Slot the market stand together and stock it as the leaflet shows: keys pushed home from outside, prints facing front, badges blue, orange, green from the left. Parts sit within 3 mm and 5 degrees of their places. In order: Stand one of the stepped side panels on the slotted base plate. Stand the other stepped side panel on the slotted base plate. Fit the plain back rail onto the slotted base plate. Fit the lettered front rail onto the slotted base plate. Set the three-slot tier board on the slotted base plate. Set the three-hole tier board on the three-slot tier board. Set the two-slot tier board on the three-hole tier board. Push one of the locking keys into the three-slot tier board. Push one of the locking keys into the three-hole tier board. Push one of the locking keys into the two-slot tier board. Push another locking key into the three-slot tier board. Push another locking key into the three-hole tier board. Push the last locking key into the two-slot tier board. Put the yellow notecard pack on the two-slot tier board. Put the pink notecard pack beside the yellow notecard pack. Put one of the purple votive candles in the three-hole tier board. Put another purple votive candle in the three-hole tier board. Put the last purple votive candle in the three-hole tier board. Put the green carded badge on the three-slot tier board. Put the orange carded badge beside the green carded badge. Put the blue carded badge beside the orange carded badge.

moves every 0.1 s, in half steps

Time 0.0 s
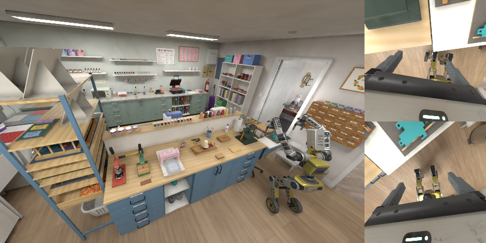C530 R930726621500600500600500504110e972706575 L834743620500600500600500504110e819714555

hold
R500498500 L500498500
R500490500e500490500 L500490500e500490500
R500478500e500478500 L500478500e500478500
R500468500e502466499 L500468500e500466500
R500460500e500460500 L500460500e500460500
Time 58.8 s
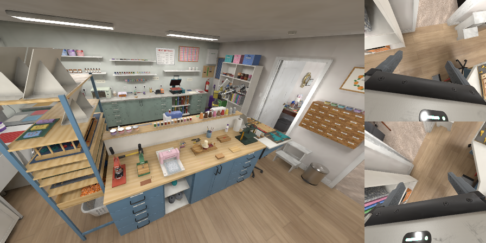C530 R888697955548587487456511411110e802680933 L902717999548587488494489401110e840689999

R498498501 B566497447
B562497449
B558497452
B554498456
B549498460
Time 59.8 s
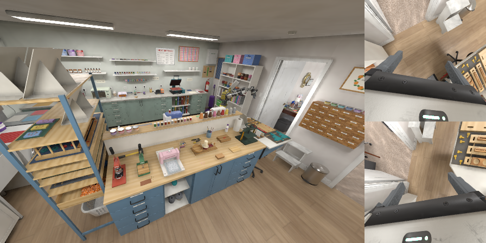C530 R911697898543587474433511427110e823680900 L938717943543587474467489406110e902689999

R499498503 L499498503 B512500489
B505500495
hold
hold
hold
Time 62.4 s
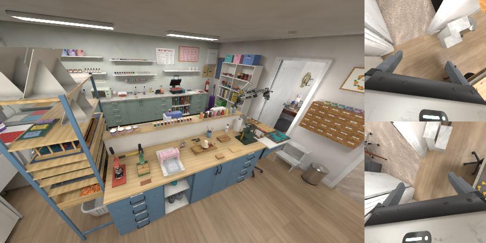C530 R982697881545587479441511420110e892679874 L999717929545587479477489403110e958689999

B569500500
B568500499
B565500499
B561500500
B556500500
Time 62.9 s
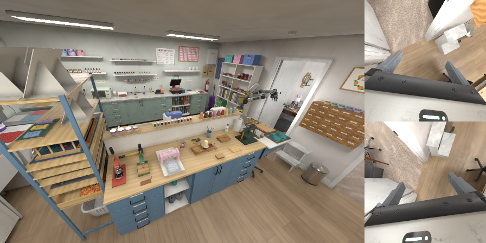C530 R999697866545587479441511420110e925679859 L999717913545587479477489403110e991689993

B550500500
B544500500
B536500500
B527500500
B518500500
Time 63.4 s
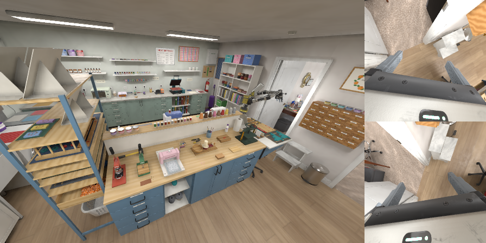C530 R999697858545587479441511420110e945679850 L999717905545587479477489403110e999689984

B508500500
B505500496
B510500487
B519499475
R504506494 B529499463
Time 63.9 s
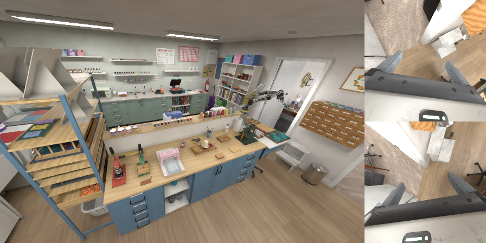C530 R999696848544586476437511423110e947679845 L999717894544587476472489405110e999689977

R501504493 L502504495 B538499452
L500502496 B545498443
B551497436
L500500496 B555496430
R498502496 B558496426
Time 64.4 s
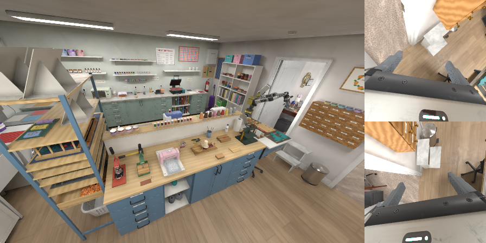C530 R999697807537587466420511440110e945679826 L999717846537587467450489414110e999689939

B559496423
B560496423
B558496425
B555496429
L498500501 B551496434
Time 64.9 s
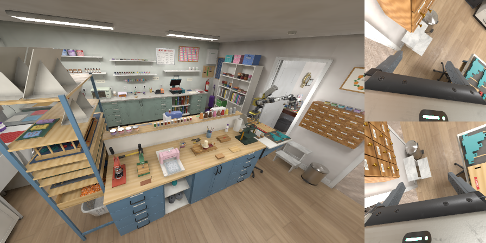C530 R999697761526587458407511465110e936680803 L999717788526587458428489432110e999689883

B546497441
B539498450
R501498502 B531499460
R502498504 L502498504 B522500471
B513500483
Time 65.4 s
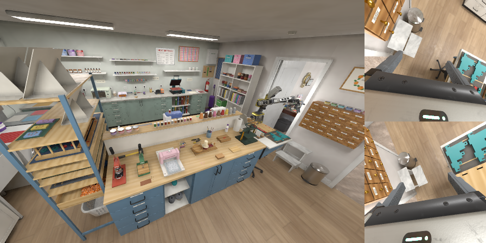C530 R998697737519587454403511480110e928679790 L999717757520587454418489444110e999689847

R504498505 L502498505 B507500494
B512500500
B526500501
B541500500
B547500499
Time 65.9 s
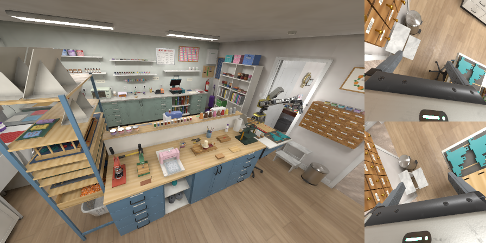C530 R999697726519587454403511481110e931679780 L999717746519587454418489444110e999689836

B543500499
B530500500
hold
hold
hold
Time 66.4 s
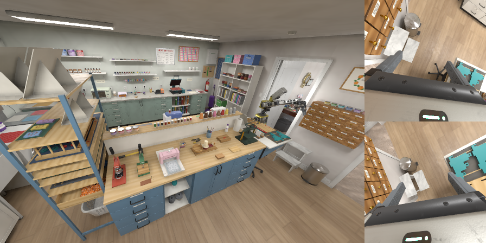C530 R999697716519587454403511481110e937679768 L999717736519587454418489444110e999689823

hold
hold
hold
hold
hold
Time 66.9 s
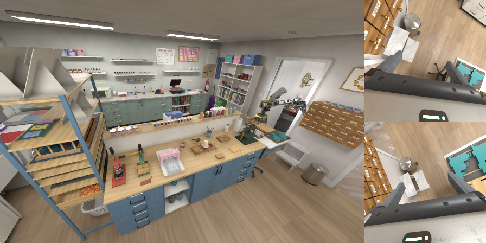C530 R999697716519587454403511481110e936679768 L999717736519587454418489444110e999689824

hold
hold
B507500494
B519500484
B533499472
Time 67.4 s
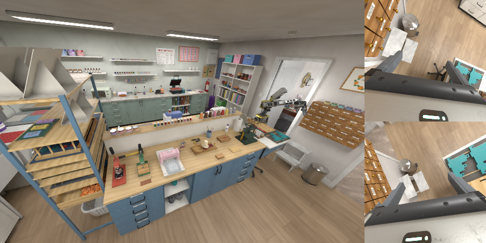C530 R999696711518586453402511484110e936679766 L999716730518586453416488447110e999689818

R500506491 L500506491 B544498463
R498504495 B553498455
L497500497 B559498450
R499500498 B562497448
B561497448
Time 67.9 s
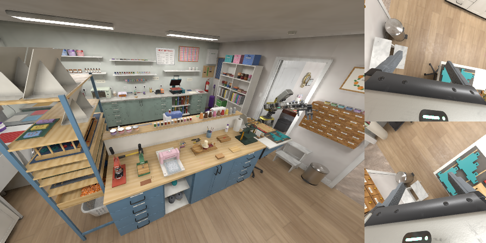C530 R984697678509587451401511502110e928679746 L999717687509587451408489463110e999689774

B557497451
B549498458
B540499466
B528499476
L502498504 B515499487
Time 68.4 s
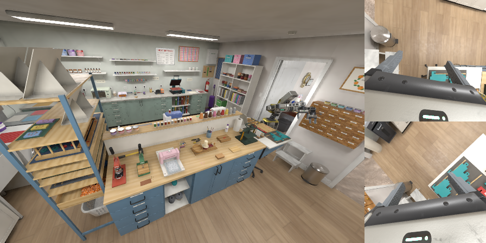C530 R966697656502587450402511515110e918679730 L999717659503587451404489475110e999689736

R502498505 L502498505 B504500494
B499500492
R503498503 B500500483
B502500472
R494502496 B503500463
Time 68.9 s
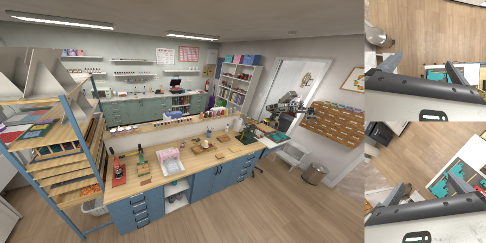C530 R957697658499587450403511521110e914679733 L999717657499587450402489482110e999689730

R496500500 L497500499 B503500455
B504500447
R498500501 B504500440
L497500499 B505500434
B505500430
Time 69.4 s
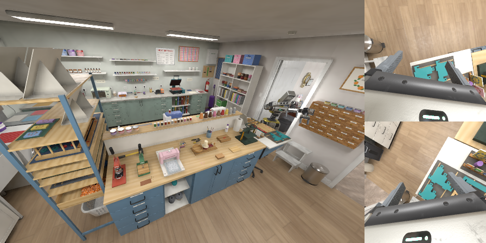C530 R928697665489587451409511540110e899680748 L979717653490587451401489501110e999689714

L498500501 B505500426
B505500422
R498500501 B505499420
R498500501 B505499419
B505499420
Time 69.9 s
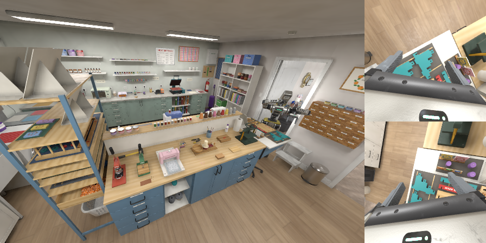C530 R883697688474587457426511567110e885680773 L928717661475587457406489533110e999689698

B505500422
B505500424
B504500428
B504500433
B504500439
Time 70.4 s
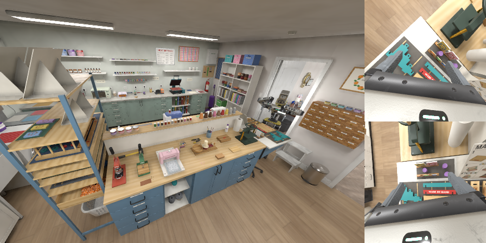C530 R854697718464587466447511584110e878680800 L890717680464587466419489557110e982689692

B504500445
R501500497 B503500453
L502500499 B502500461
B502500470
B502500479
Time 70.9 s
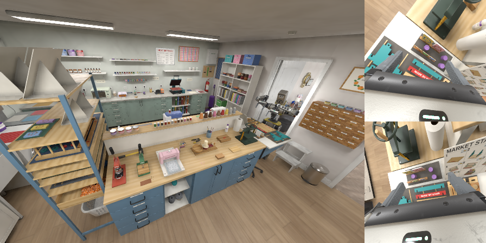C530 R842697738459587472461511591110e878680816 L871717694459587471428489569110e962689692

R501500497 L501500497 B501500488
R503500497
hold
hold
L500500500
hold
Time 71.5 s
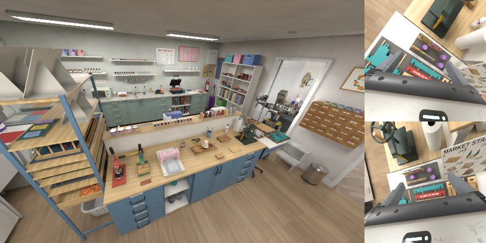C530 R841697739458587472462511592110e879679818 L870717695459587472429489570110e960689692

hold
L509518491505480502500
L521536482511458504500
L524546476513446505500
L526548475514442507460
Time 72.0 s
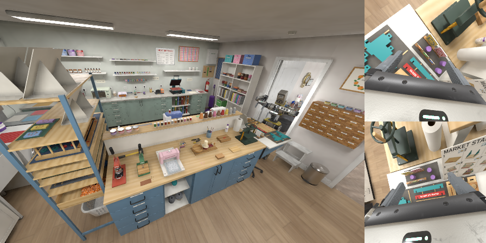C530 R841697739458587472462511592110e879679818 L874725691465588467412482543110e961691691

L527550477516442506460
L529550476516442506460
L529550476516440506460
L527550477513440505468
L528550479513442505500
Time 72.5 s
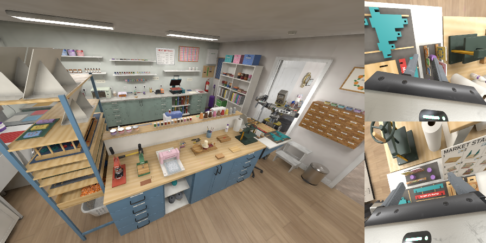C530 R841697739458587472462511592110e879679818 L881737686479591464404474493036e962697688

L528550479516442506500
L528550479516440506500
L528550479514440507500
L526550480514442507500
L526550480516442506500
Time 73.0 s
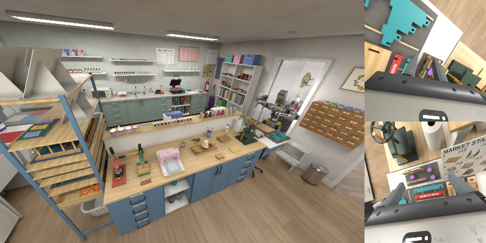C530 R841697739458587472462511592110e879679818 L889752679493595470428474435036e964704685

L527550482516442506500
L527550482515442504500
L527548482514442507500
L525548482514442507500
L525548482516440506500
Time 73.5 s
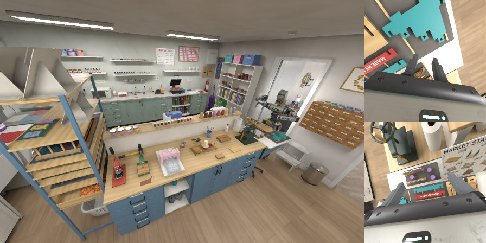C530 R841697739458587472462511592110e879679818 L897766674501598482476483404036e968711682

L524550481516440506500
L524550481514442507500
L524550481513442505500
L523550483513444505500
L520552485513448505500
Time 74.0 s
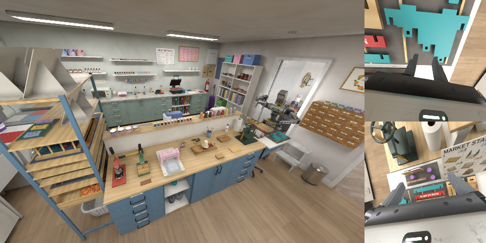C530 R841697739458587472462511592110e879679818 L902778670502600496525495403036e973719679

L513552490509466505500
L505546498503486503500
L502526499
L500508500
hold
hold
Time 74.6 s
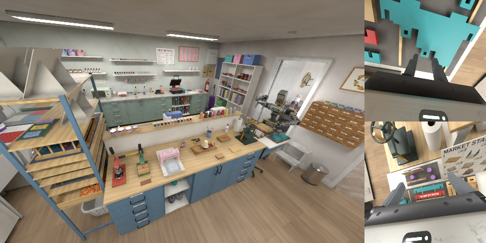C530 R841697739458587472462511592110e879679818 L904787669500600500541500409036e975724679

L500516500
L501530502500502500500
L501538502
L501538502
L501534502e495506502
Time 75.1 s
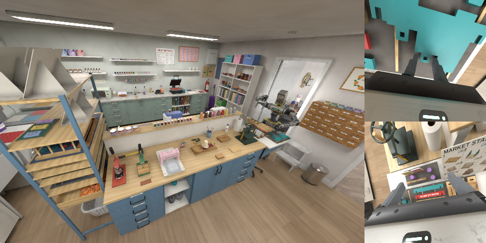C530 R841697739458587472462511592110e879679818 L905796669500600500540500408036e975727680

L500530500e493508503
L499516498e495508502
L500508500e498504501
hold
hold
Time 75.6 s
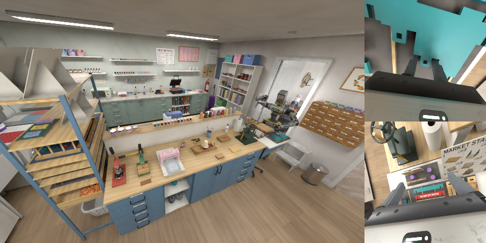C530 R841697739458587472462511592110e879679818 L904799669500600500540500408036e974728680

L500500500500500500464
hold
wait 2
L500496500
L500480500
L500462500
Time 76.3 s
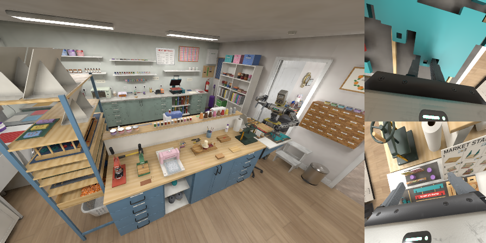C530 R841697739458587472462511592110e879679818 L904798669500600500540500408026e974727680

L500458500
L500464500
L500478500
hold
hold
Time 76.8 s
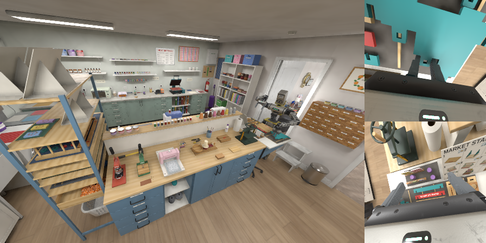C530 R841697739458587472462511592110e879679818 L904790669500600500540500408026e975724679

hold
L503482516507512516500
L506462532515526533500
L508450538517532543500
L508448542518534547500
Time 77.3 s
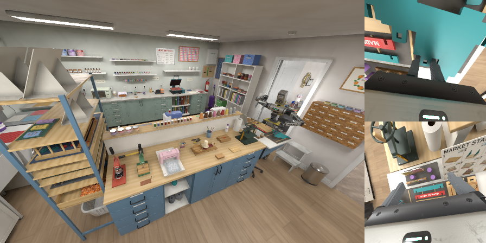C530 R841697739458587472462511592110e879679818 L905784674480598509524514404026e988724675

L509448546518536547500
L510448548518538547500
L514452551520538546500
L517460554521536548500
L519468557519536548500
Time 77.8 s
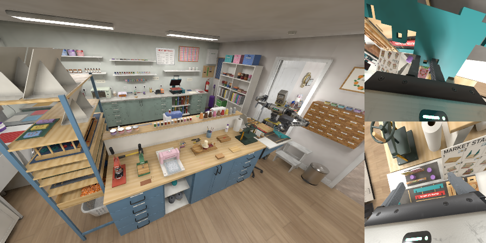C530 R841697739458587472462511592110e879679818 L909770689447574541475533409026e999726674

L522474560519536548500
L526480563518536547500
L528486564518536547500
L529488566518536547500
L531488565519536548500
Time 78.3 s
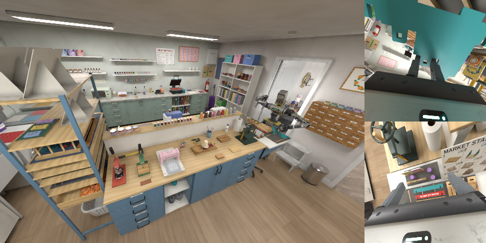C530 R841697739458587472462511592110e879679818 L917765707440538570434526430026e999732677

L531488565519536548500
L533490564518536547500
L535494565518538547500e486538508
L535500559518534545500
L523516538511522530500
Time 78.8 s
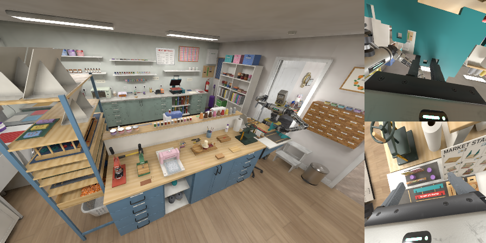C530 R841697739458587472462511592110e879680818 L926764723458502591409502458026e999742680

L509530516506510513500
L502524505
L501510502
hold
hold
L495504504492500497500
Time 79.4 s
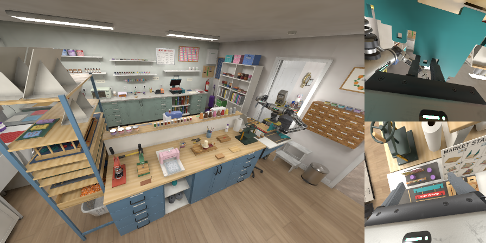C530 R841697739458587472462511592110e879680818 L926768724460499592408500460026e999746681

L493506510486498493500
L495506509489498494500
L497504503
L496504502
L493502503
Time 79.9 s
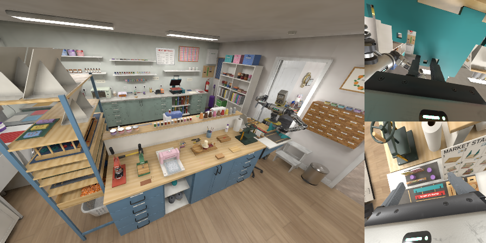C530 R841697739458587472462511592110e879680818 L925770726459508591409500459026e999744681

L496502502503500501500
L501500497503500503500
L506502493504500505500
L509502490504500505500
L505502496503500503500
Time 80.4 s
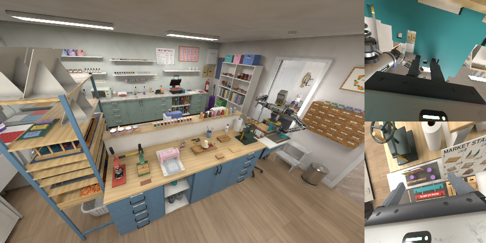C530 R841697739458587472462511592110e879680818 L926770725459503591409500459026e999746681

L500502500503500501500
L500502500503500501500
L503502497503500503500
L503502497
L501500497
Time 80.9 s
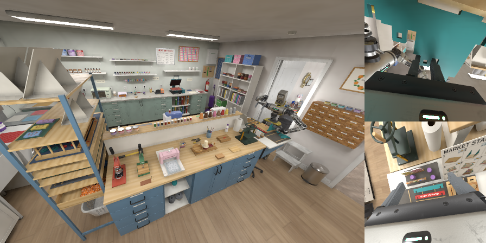C530 R841697739458587472462511592110e879680818 L926771724459501591409499459026e999747682

hold
hold
L500504500
L499510498
hold
L500504500500500500510
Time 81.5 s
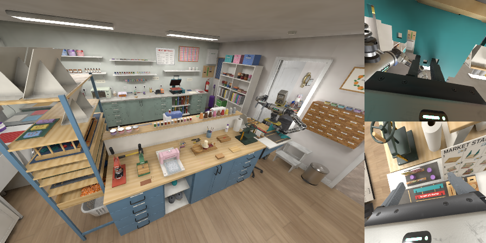C530 R841697739458587472462511592110e879680818 L926772724459500591409500459026e999747682

L500502500500500500508
hold
hold
L503500497
L512500473
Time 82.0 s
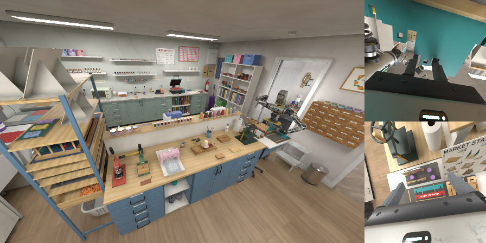C530 R841697739458587472462511592110e879680818 L926772723459500591409500459034e999747682

L521500449499500498500
L517504444495496489500
L504506455491492480500
L488510468486488464500
L476514480482484453500
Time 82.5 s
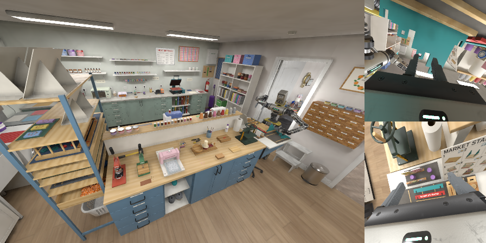C530 R841697739458587472462511592110e879680818 L927774711455516588413514452034e999742680

L470514482478482446503
L472516482479480444500
L475516478479480442500
L479516477477480443500
L482516473477480443500
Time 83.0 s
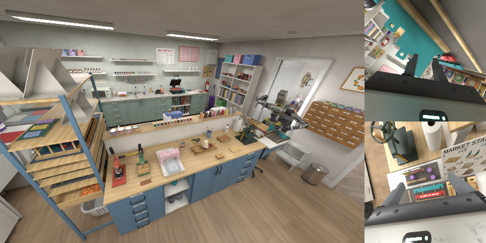C530 R841697739458587472462511592110e879680818 L921778706460557572439542433037e999734677

L487516471479478442500e458472488
L493516468479478442500e449472490
L500514465479480442500
L506514464479480442500
L511514465478480444500
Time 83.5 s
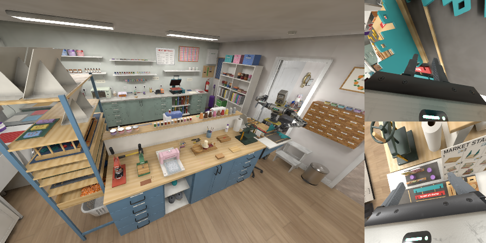C530 R841697739458587472462511592110e879679818 L920782696488585552480549415037e999728674

L516512467478480444500
L521508469479480442500
L526506471479482442500
L529506472477482443500
L532504473477480443500
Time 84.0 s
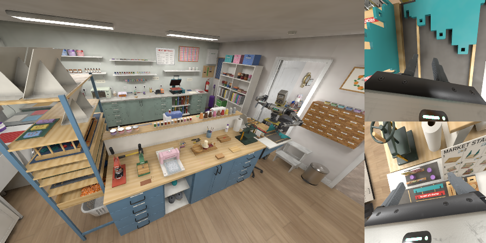C530 R841697739458587472462511592110e879679818 L926785689524590536516533407037e984724676

L535502476479480444500
L538502477479482444500e443482519
L537504479478484446500e442476521
L534514492485488465500e462482513
L532526503493494484500e490492502
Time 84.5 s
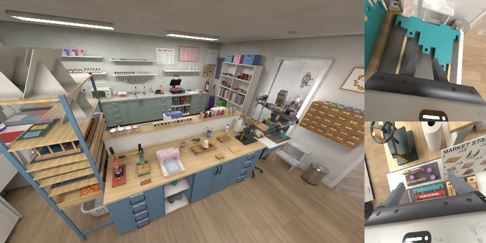C530 R841697739458587472462511592110e879679818 L936786683559576527540501408037e970721681

L521520504
L508508503
hold
hold
L509512505502500499500
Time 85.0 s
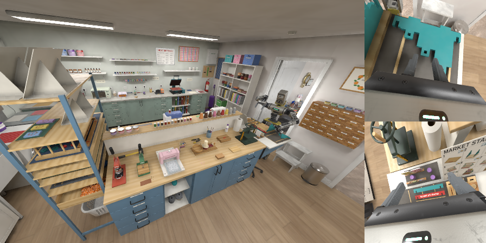C530 R841697739458587472462511592110e879679818 L938789684561575527540500409037e971720680

L519524509
L525530511
L524528509
L522526510
L519522509
